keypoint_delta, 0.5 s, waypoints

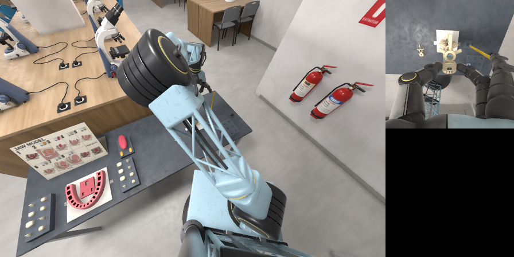R 21 608 680, 2 100 6, 88 -5 48, 30, tips 0 -29 175, 30 100 175, 0 25 177, -30 101 174. Camera 998, 0 84 54, 100 0 0

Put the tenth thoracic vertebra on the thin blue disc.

R501506500513499508487500493t500513496i500500500m500483494r500500500
